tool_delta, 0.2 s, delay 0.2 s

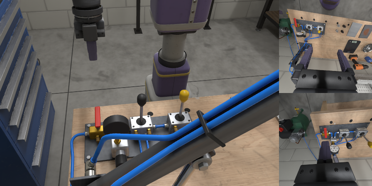R -115 357 511, 1 98 -18, 98 2 19, 0. L 159 119 496, 0 100 0, 99 0 14, 68. Camera 1445, 1 69 72, 100 -1 0

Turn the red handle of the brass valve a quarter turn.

R500542563500486497500 L500500500500500500500
